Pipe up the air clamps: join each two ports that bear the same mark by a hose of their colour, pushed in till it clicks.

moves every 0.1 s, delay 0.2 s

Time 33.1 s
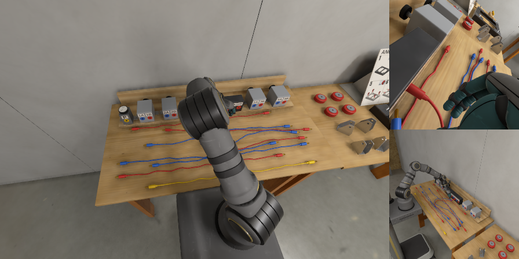C555 R533649383498599512600502498022t512522605i520556606m505557605e503561308 E491555

hold
R499501501499488499500
R497503502498476499500
R495505502498467499500
R495505502498465499500
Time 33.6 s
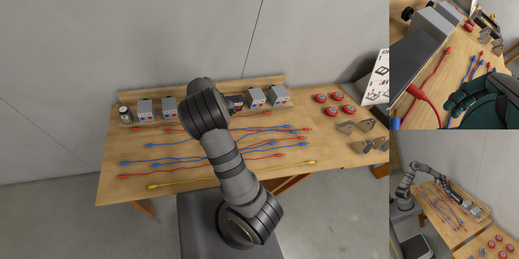C555 R533649383497599511600502510022t512522605i520556606m505557605e503560307 E491555

R495505502498465499500
R494505502498465498500
R494506502498465498500
R494506502498465498500
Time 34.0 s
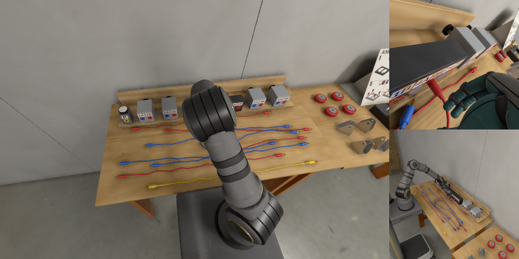C555 R530651384495600507587501550022t512522605i520556606m505557605e506556303 E491555

R495505502498465498500
R495505502499465498500
R495505502499465497500
R494505502500465497500
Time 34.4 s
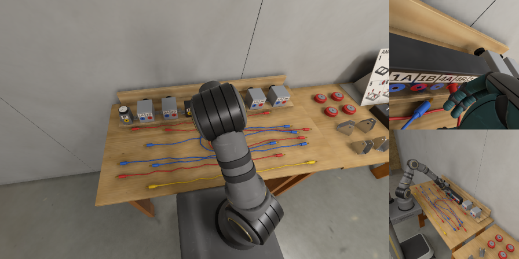C555 R528653384496600502559500581022t512522605i520556606m505557605e510553303 E491555

R494505502500465497500
R494505502500465498500
R494505502500465498500
R495505502501465498500e541498509
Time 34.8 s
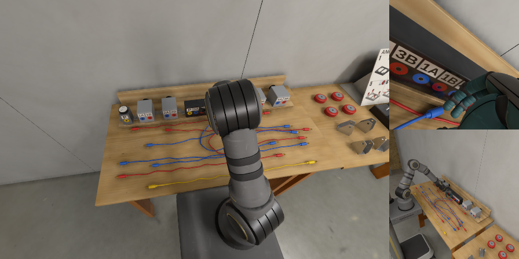C555 R526655385500600501520499598022t512522605i520556606m505557605e517552304 E491555

R494505502501465498500e540501509
R494505501501465498500e534504509
R494505501501465498500
R495506501501465498500
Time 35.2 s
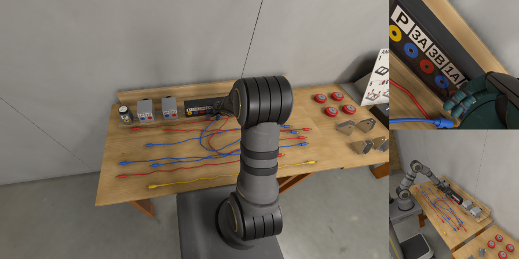C555 R524657385502600502478498598022t512522605i520556606m505556605e531552307 E491555

R493507502501467498500
R493508502501471499500
R495506502501481499500
Rm500502501
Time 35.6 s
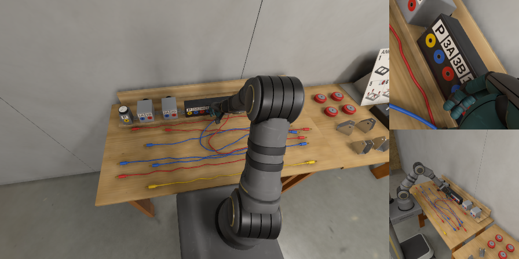C555 R521659386503600505442497581021t512522605i520556606m505555605e535555311 E491555

hold
hold
R499505498499496500500m500502500
R498509496499493500500
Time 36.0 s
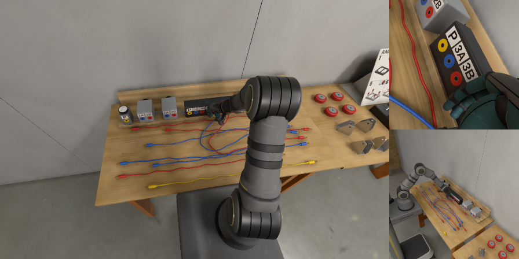C555 R521659386503600506435497576022t512522605i520556606m505556606e535556312 E491555

R498515496499493500500
R498518497m500499500
R499517498
R500514499
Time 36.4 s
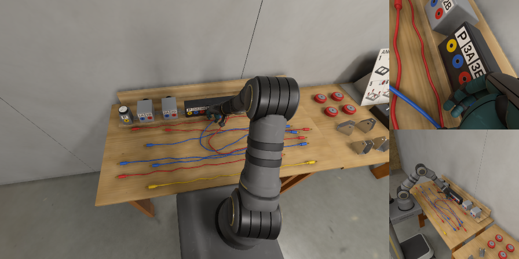C555 R520664385503600506430498571023t512522605i520556606m505558606e536558315 E491555

R500508500
hold
hold
hold
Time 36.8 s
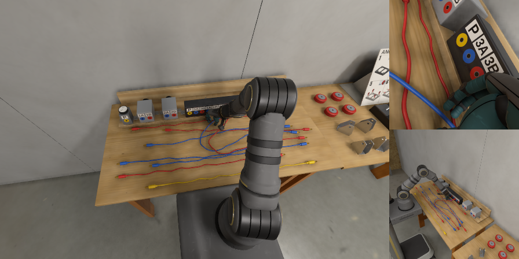C555 R520667384503600506430498571022t512522605i520556606m505557606e537560317 E491555

R501500500t500504500i500496500m500496500
Rt500506500i500494500m500494500
Rt500506500i500494500m500494500
Rt500506500i500494500m500494500
Rt500506500i500494500m500494500
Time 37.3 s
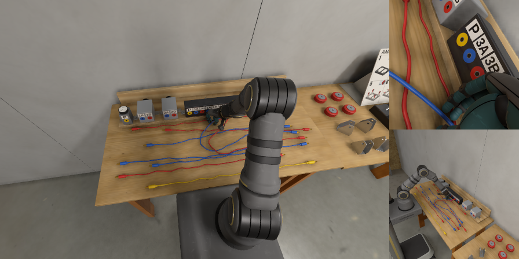C555 R520668384503600506430498571012t512527605i520551606m505552606e537560317 E491555

Rt500506500i500493500m500494500
Rt500506499i500493499m500494499
Rt500507499i499492498m500493499
Rt500506499m500493499
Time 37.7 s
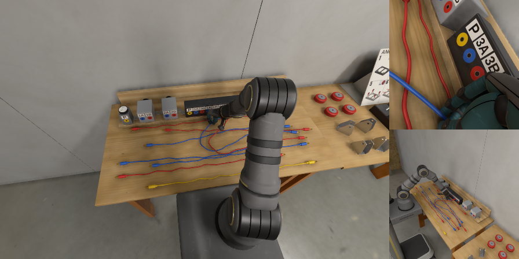C555 R520668384503600506430498571001t512531605i521545606m506546606e537560317 E491555

Rt500504499
Rt501513496i498493497m499493496
Rt502521492i496490496m498490494
Rt502526490i495489495m498488493
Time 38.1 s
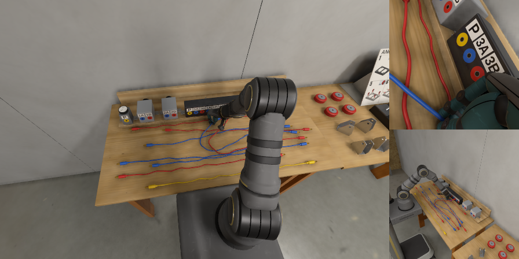C555 R520668384503600506430498571000t513530606i521542606m506544607e537560317 E491555

hold
Ri497489495
hold
hold
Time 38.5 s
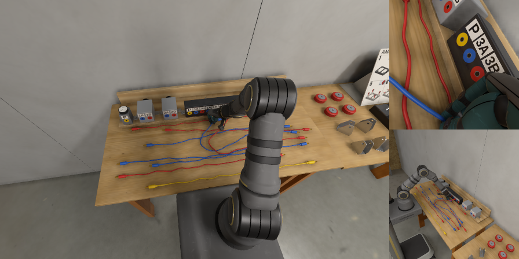C555 R520668384503600506430498571000t510532605i516542605m501543606e537560317 E491555

hold
hold
hold
R500500499
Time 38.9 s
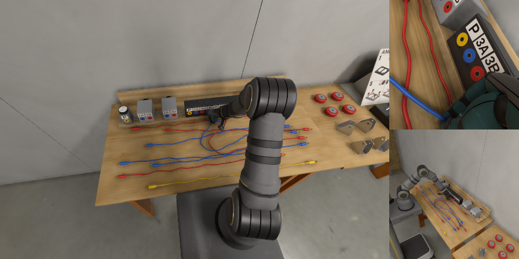C555 R520668384503600506430498571000t509533605i515542605m501543606e537560317 E491555

R499500493
R498499487
R498499481
R497499480
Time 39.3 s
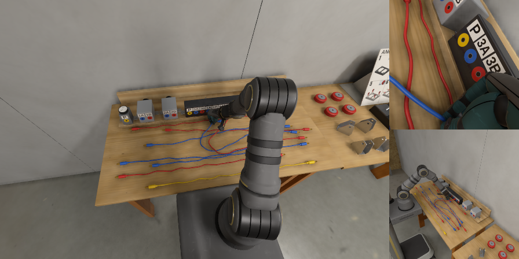C555 R520668382503600506430498572000t509533605i515542605m501543606e537559316 E491555

R497500480
R498500482
R499500487
hold
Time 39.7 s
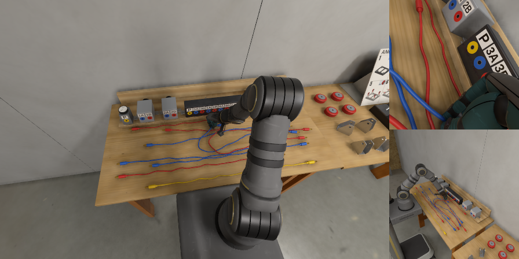C555 R519667376503600506430498571000t509533605i515542605m501543606e537556313 E491555

hold
hold
hold
Rt505515494i503493498m504494496
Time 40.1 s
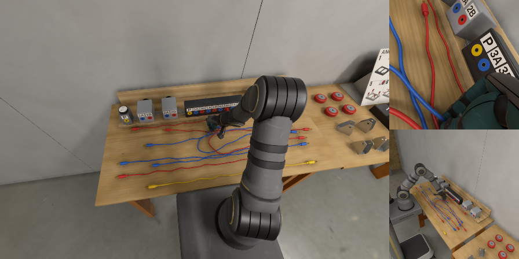C555 R519667374503600506430498571000t509533605i515542605m501543606e537556312 E491555

R500499500t504501498i504503500m504503498
R500497500t503491499i504514500m503512498
R500492500t501489499i502516500m501513499
R502487502500501500500t501489500i502517499
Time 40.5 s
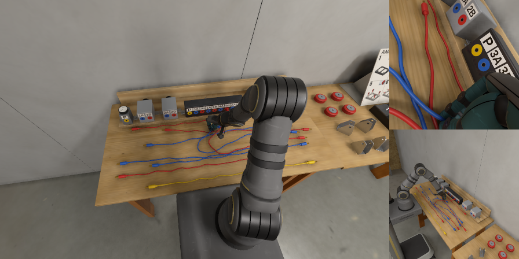C555 R519667374503600506430498571000t511532605i519543606m505545605e537556312 E491555

R509482509500504500500t500495500i501506499m500504501
R517482516500506500500t500499500i500500499
R523488523500506500500i499497500
R524496523
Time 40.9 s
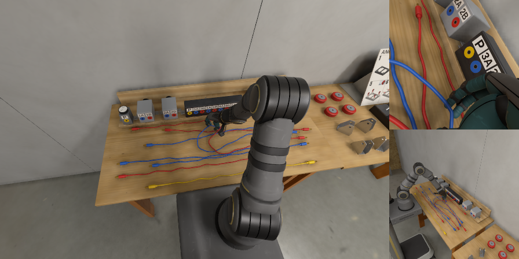C555 R520663375503600505432498573024t513521604i521559605m505557605e537554310 E491555

R517501516i500499500
R509501508
hold
hold
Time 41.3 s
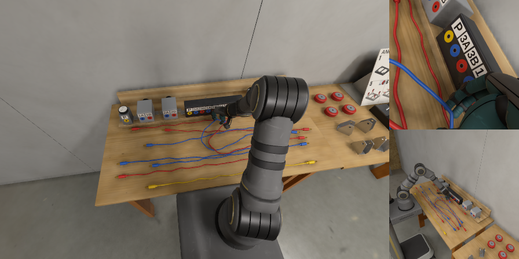C555 R527661382503600505435498576022t513522604i520557605m505557606e538555312 E491555

hold
R494501498
R488502495
R483503492
R483504491
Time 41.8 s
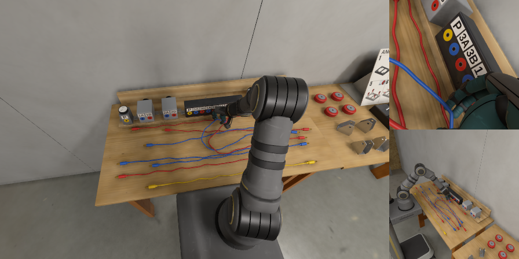C555 R527661382503600505435498576022t513522604i520557605m505557606e538555312 E491555

R483505491
R483506491
R483507491
R484509492
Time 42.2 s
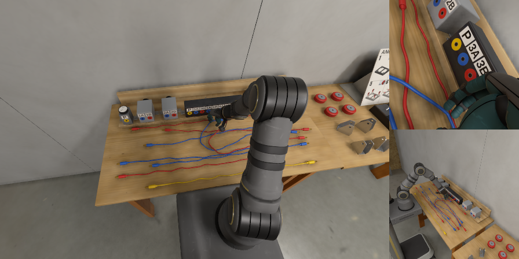C555 R520663379503600506435498576022t513522604i520557605m505557606e537555311 E491555

R485511493
R487512493
R492508495
R497504498
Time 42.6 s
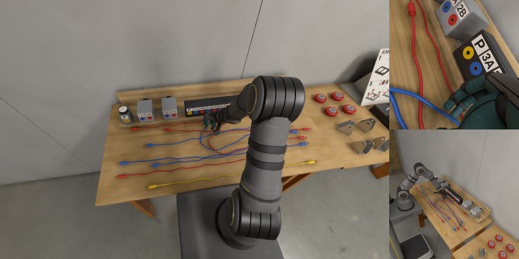C555 R515666376503600505435498576022t513522604i520557605m505557606e535555312 E491555

hold
hold
hold
R503491502502504501500t501501500m500499499
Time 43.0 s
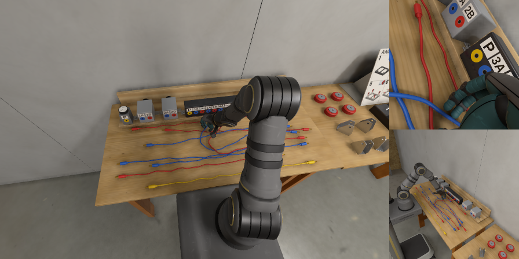C555 R513668375503600505435498576022t512522604i520557605m505557606e535556312 E491555

R508483505505509503500t502507499i499497500m500496499
R517478511508516504500t501502500i500499500m500498500
R525481516510521504500t501508498i500496499m500496499
R530488520512524503500t500497500i500501500m500501500
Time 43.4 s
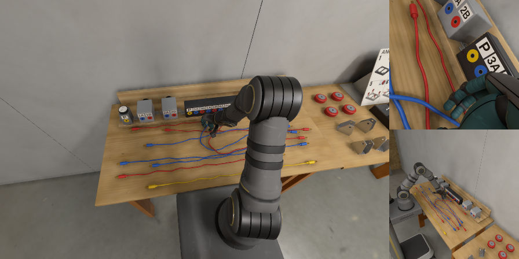C555 R515664376502600508440494580017t513525604i520555605m505555605e535553309 E491555

R532494522513525503500t500497501
R530498520512523502500
R526499517510520501500t500498501
R517499510507513500500
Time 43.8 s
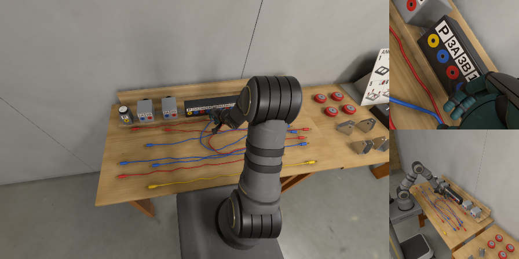C555 R523660382501598520461482590017t513525604i520555605m505555605e532553309 E491555

hold
hold
hold
hold
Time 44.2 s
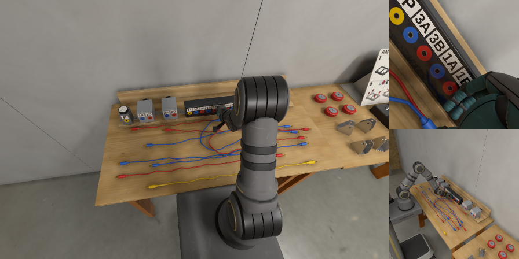C555 R530660387505596529478473594020t513523605i520556605m505555605e529554311 E491555

hold
R501504502500501500500
R501509504499502500500
R501514506
R501517506
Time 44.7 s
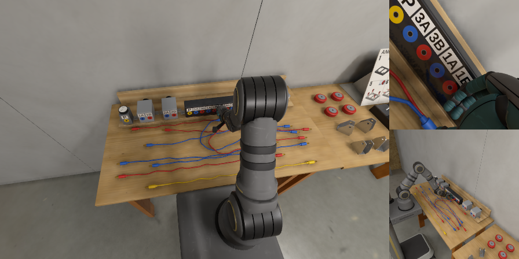C555 R530661387505596529479473594020t513523605i520556605m505555605e528555312 E491555

R501517505
R501514504
R500509503m500502501
hold
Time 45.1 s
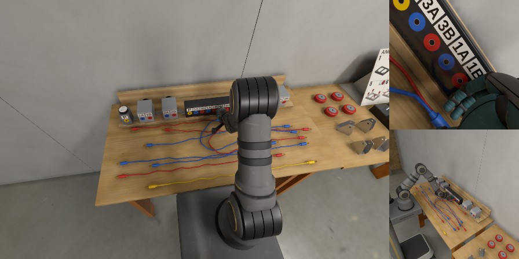C555 R530667389505596528480474594019t513523605i520556605m505554605e528559316 E491555

hold
Rm501503500
Rm501503500
Rt500503500i500498500m501498500
Rt500505500i500496500m500496500
Rm500496500
Rt500504500i500496500m500495500
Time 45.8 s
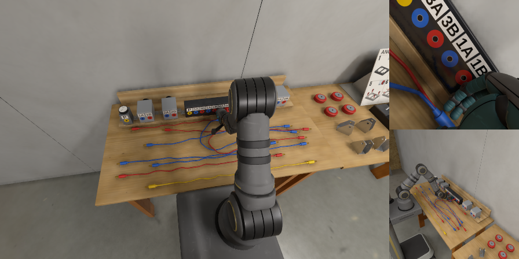C555 R530667389505596528480473594016t512525604i520555605m506553605e528560317 E491555

Rt500504500i500496500m500496500
Rt500499500i500496500m500501500
Rt501502499i500499500m500499499
Rt501507498i500498499m499496498
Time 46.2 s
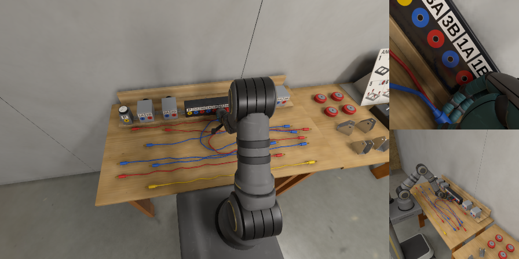C555 R530667389505596528480474594009t512528605i520551605m506549606e528560317 E491555

Rt501512496i499496498m499494498
Rt501513496i499495498m499494498
hold
hold
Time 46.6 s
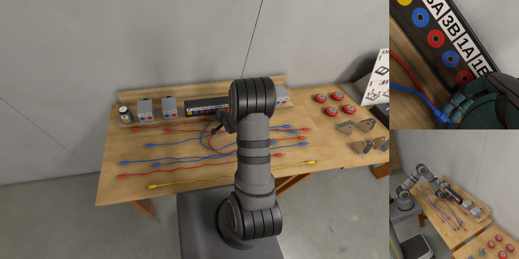C555 R530668389505596528480474594008t512529604i520550605m505549605e528560317 E491555

Rt502511496m500494497
hold
hold
R497501497496498499500
R494500494492496498500
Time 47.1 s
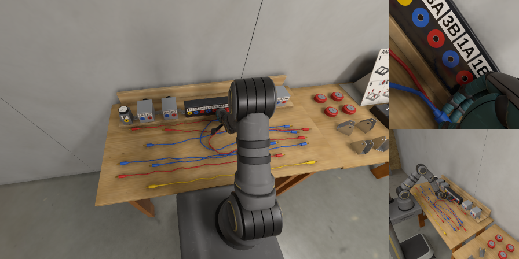C555 R530668389505596528479474594007t513530604i520550605m505549605e528560317 E491555

R491500491488494497500
R490500490487494496500
R490501489486494496500
R490501490487494497500t501510497i499494498m500494498
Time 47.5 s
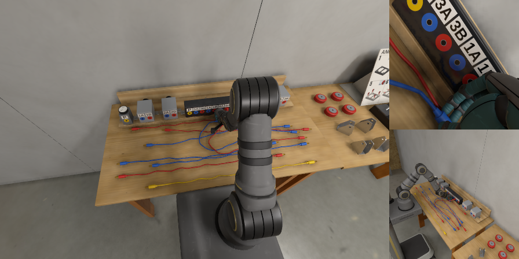C555 R528668387507598518474485595007t513530604i520551605m505549605e529558315 E491555

R493501493491496498500
hold
hold
R500501500
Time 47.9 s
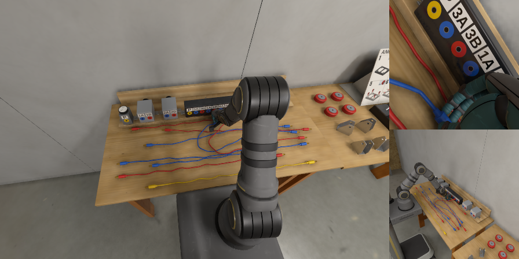C555 R525668384510599507468497595007t513529604i520550605m506549605e531556313 E491555

hold
Rt500508498i500496499m499496499
Rt500503499i500499499m500499499
Rt500499500i500501500m500501500
R500501500499501500500t500499500i500501500
R500501500t500498500i500502500m500502500
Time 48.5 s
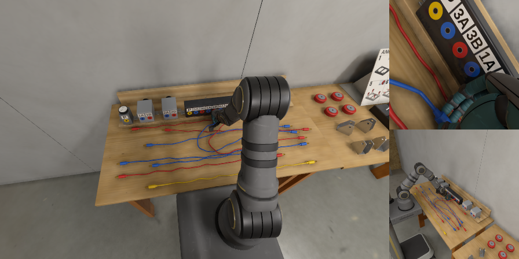C555 R525668384510599506468497595009t512528604i520551605m506549605e531556313 E491555

R500502500500501500500t500498500i500503500m500503500
R500503500t501495500i500505500m500507500
R500503500
R500502501i500502500m500503500
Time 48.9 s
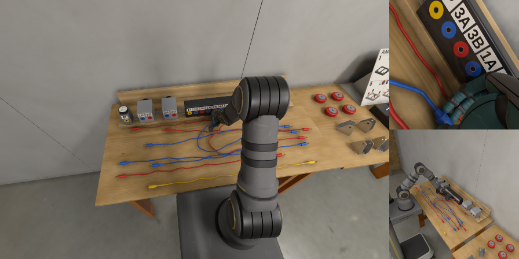C555 R525668383510599506469498595014t512526604i520553605m506552605e530557314 E491555

R501502500m500501500
Rt501497500
Rt501497501
Rt501496501
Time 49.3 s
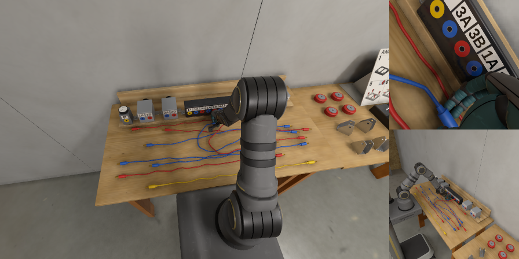C555 R525668384510599506469497595020t512524604i520556605m506557605e530557314 E491555

Ri500500501
hold
R500502500t501502501i500497500m500495500
R500502501i500495500
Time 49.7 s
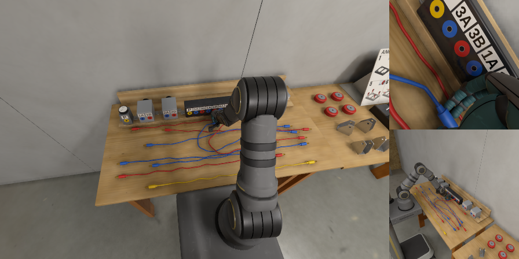C555 R525668384510599506469497595021t512523604i520556605m506557605e530557314 E491555

R500502502t500504500i500494500m500495500
Rt500506500i500495500m500495500
R500502502500499500500i500494500m500495500
Rt501505500i500497500m500495500
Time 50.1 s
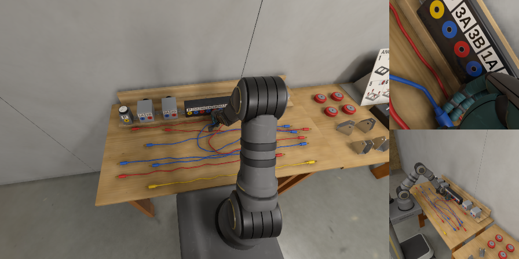C555 R525668384510599506469497595014t512524605i520551606m506551605e530557314 E491555

R500499501500497500500t501502499i500499499m500495500
R500491500500492501500t501509498i499496499m500498499
R500485500500488501500t502515495i499492497m499496497
R501484500500486500500t502521493i498490497m499493496
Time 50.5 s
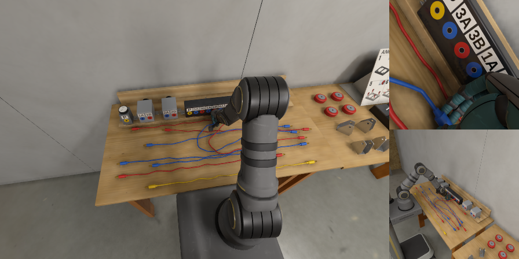C555 R525668384510599506466498594011t512525605i520549606m506547606e532556313 E491555

R501489500499486500500i498490496
R500495498498485500500t502518494m499492496
R500497497498485500500t503518494
R501491501500483500500
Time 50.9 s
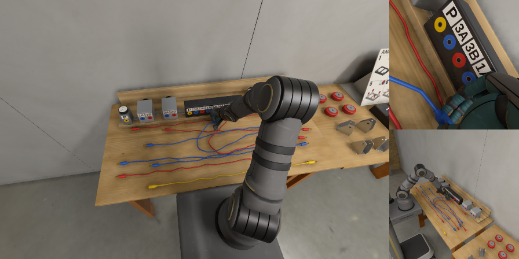C555 R524664383509599506450499587009t511527605i520548606m505548605e547556311 E491555

R503483504502478500500
R505477505502473501500
R505475503501468501500
R505478501500466501500
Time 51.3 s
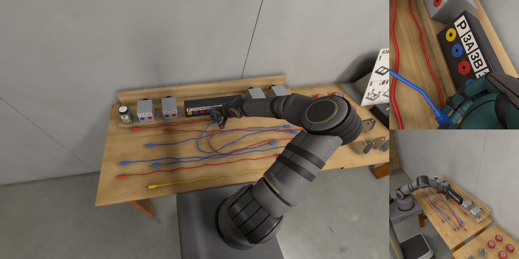C555 R525660384508599508431500572009t511527605i520548606m505548605e576573306 E491555

R506481500500465500500e522552498
R509485500500465500500
R512489500500465500500
R514495501500465500500
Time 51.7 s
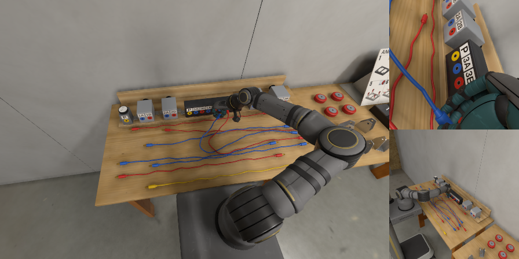C555 R527653384504599511408499539009t511527605i520548606m505548605e587592304 E491555

R514502503500465499500
R512510505500468499500
R508517508500475499500
R504519508500484499500
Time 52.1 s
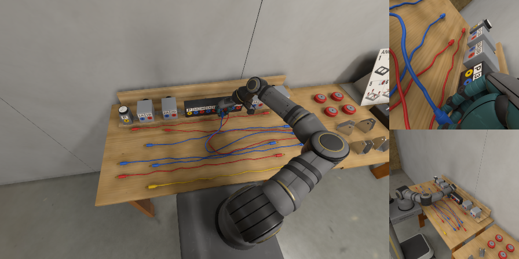C555 R532653385499599511400499499009t511527605i520548606m505548605e584600309 E491555

R501514506500492499500
hold
hold
hold
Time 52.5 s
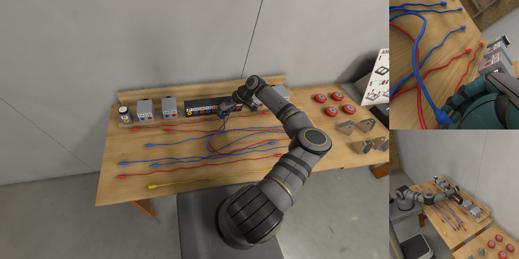C555 R533658387498599511401500485009t511527605i520548606m505548605e581604314 E491555

R499498502501497500500
R498498503502494500500t504522492i497489496m500490495
R497498505t504523491i497488495
R497499506502497500500
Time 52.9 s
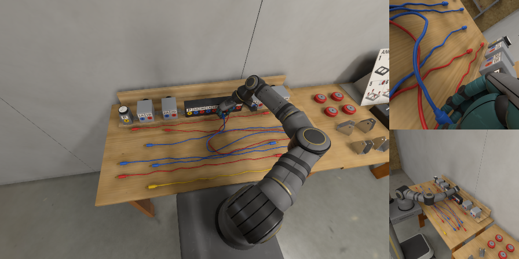C555 R532658388498599512402500482008t512527605i520548606m505548605e580604315 E491555

R499499506
R499500506
R499500505
R499500507e495505505
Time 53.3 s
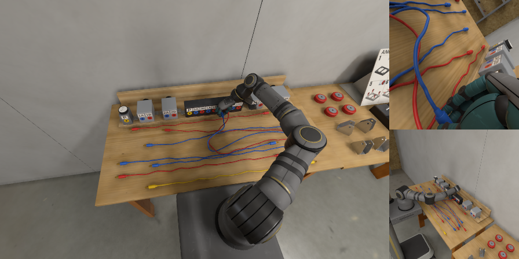C555 R532657389497599514402500479008t512527605i519549606m506548605e578604316 E491555

R499499509
R498500511
R499500509
hold
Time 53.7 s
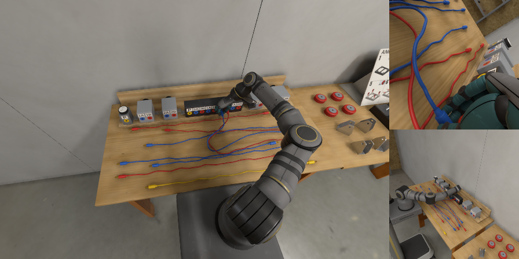C555 R531657392497599513402500479008t513528605i519549606m506548605e576605319 E491555

R500500505t500522491m498489494
hold
hold
R501500502t498518493i498489496m499491495
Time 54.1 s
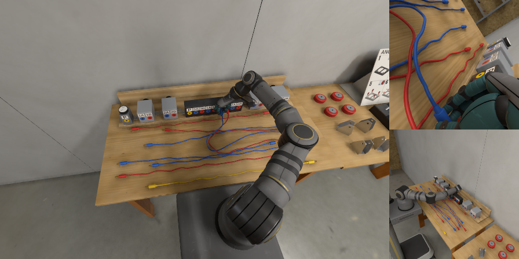C555 R531657393497599513402500479008t515528605i520549606m506548605e575605320 E491555

R501500498500499500500t499508498i499495499m500496499
R505502489500494499500t500499500i500501500m500501500
R508504481500489498500m500501500
R507504482500489498500t500499500i500502500m500501500
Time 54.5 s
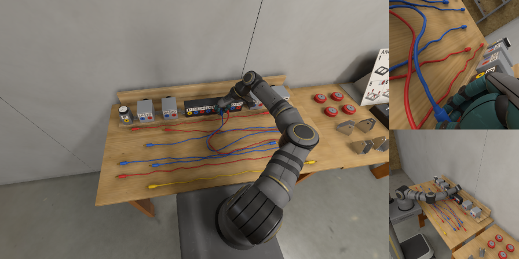C555 R531657392497599513403500477010t514527605i520550606m506549605e576605319 E491555

Rt500498500i500502500m500502500
R501500497500498500500t500496500i500503500m500504500
Ri500503499
Rt500497499
